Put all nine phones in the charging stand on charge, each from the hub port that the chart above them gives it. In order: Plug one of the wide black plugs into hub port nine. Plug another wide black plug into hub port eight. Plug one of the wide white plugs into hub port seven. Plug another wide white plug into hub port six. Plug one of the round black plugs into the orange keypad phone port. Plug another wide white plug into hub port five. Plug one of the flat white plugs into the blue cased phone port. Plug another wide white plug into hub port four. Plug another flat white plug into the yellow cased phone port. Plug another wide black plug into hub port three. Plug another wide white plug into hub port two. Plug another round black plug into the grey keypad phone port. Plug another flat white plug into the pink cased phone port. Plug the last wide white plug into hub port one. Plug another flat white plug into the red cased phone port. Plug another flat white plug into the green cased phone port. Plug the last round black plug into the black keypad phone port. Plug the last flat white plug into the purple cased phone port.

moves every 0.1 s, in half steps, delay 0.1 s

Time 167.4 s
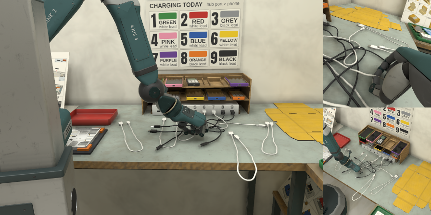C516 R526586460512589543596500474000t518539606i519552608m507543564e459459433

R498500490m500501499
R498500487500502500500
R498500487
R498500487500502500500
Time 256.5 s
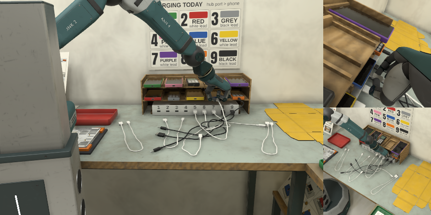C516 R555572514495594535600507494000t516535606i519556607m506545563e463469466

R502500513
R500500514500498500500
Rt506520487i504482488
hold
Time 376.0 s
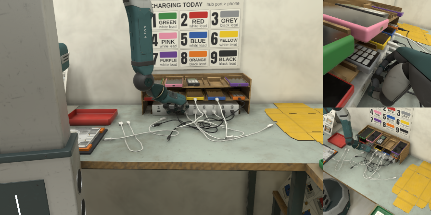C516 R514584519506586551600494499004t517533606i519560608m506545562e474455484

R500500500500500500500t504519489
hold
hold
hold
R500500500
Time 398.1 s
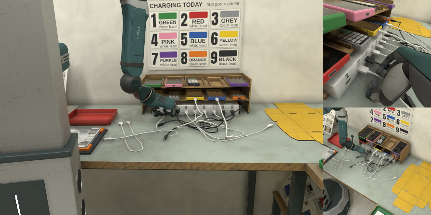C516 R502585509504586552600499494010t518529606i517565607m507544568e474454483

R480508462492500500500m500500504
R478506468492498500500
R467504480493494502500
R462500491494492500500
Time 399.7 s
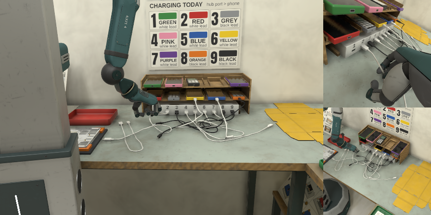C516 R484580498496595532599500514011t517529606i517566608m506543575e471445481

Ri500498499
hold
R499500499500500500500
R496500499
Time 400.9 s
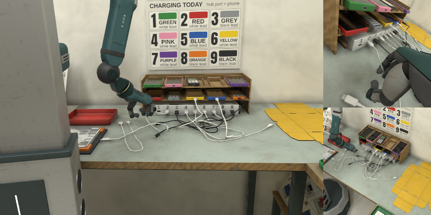C516 R479581497494596527598500521011t517529606i517565608m506543575e470445483

hold
R490500499499496499500t499490502i499508500
R483500498496492499500t498485507i498522510
R480498498496492499500t497483510i498524511m501500500
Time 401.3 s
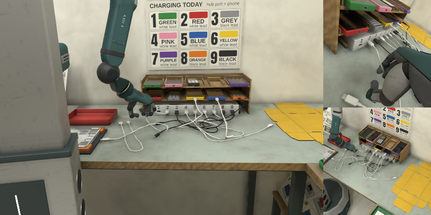C516 R479581497494596527598500522013t517527606i517567608m506544575e470445483

R482498499496492499500t498488508i499519508
R484500502497494500500t498493504i500503501
R490500502i500496499
R494500500500498500500
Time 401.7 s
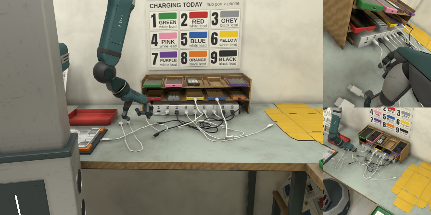C516 R475581496493597523596500528042t514510616i515591618m507544575e469445485

R497500500t501500500i500496500
Ri500496500
hold
hold
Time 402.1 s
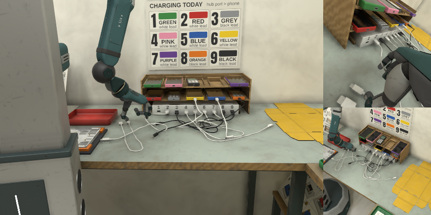C516 R474581497493597523596500528041t514509616i515586617m507544575e469445485

hold
hold
hold
hold
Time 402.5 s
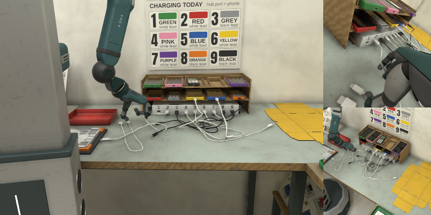C516 R474581497493597523596500528040t515509616i515584617m507544575e469445485

R497500500499498499500t501498503i500502505
R494500500497494497500t501489508i500517508
R492498500496492499500t497480506i501518506
R493494502496492499500t501483503i502509502
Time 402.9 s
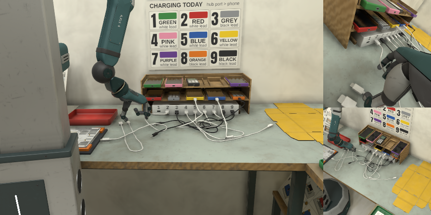C516 R473581497493597522595500530047t516506620i515591623m507544575e469445485

R496490502494490497500t502491500i501505499
R500488500491488497500t501496500
R503484500491488497500i499507498
R507478501493490496500
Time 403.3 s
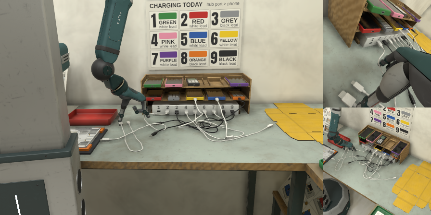C516 R473579496493598517593500537069t516489623i516602625m507544575e467442485

R507476501493490496500i500502499
R508478500493490496500
R507486501494494497500
hold
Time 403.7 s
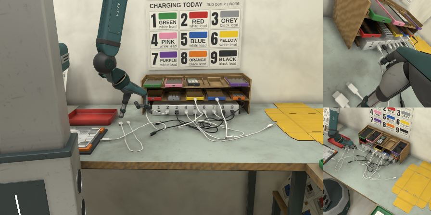C516 R474575496495599511590500543072t515488623i515606623m507544575e464436483

hold
R500500500500500500500
hold
hold
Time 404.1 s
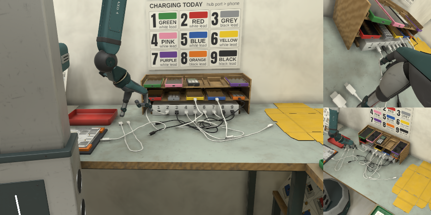C516 R475574496495599510589500545072t515488623i516606623m507544575e464435482

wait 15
R507506496504508501500
R515514492507514504500
R520516491507516504500
R520514491507516504500
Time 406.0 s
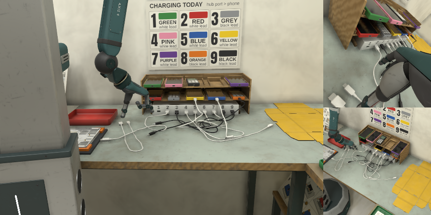C516 R476575496495599512591500542072t515488623i516606623m507544575e466437482

R522508491507516501500
R525504491506514500500
R527502492504512501500
R524500492504512501500
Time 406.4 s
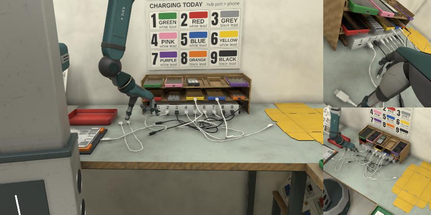C516 R481577494495598518596500529072t515488623i516606623m507544575e469439480

R514500494
R506500497
hold
hold
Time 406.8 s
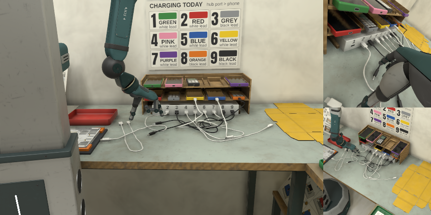C516 R484578493495598520597500524072t515488623i516606623m507544575e470439478

hold
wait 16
R501500501494492500500t500511501i499487502
R503500500489484498500t500516501i499481498
R503500500484478493500t500514499i500483496
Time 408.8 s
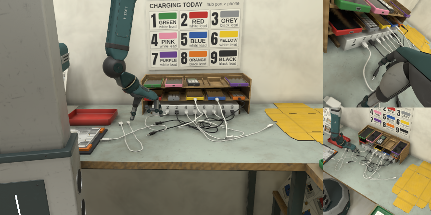C516 R485578493495598517596500528063t515494624i515599625m507544575e470439478

R503500500483474492500t500511494i501486485
R504500501481472491500t500511486i501489485
R503500503481470491500t501511484i501490489
R503500503481470491500t501510488i501490496
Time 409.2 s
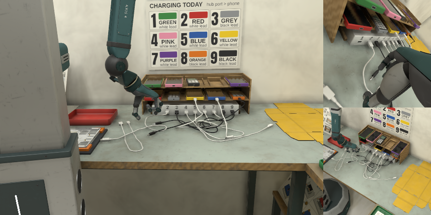C516 R485578493499600503589499546035t516511615i516578610m507544575e469438478

R503500500483470489500t501512494i501490499
R503500500484470488500t501510498i501495500
R501500501484472488500t500504499i500496500
R503500503485472486500i500498500
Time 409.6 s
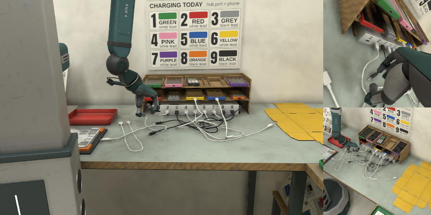C516 R486578492508599491576500565017t517524607i517568608m507544575e468437479

R504500501485474486500t500499500
R501500501491484492500t500502500
Rt501504500
Rt500501499i500498499
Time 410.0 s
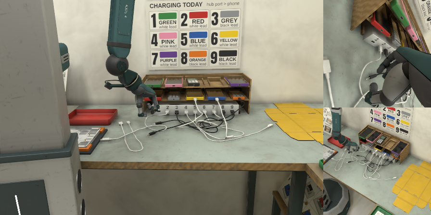C516 R487578492518597484565500576016t517524606i517567608m507544575e468438480

R500500500500500500500t501503499i501495498m500500498
Rt500501500i500499500m500500499
Rt500504499i500497499m500500498
Rt500501501i499503501m499500501
hold
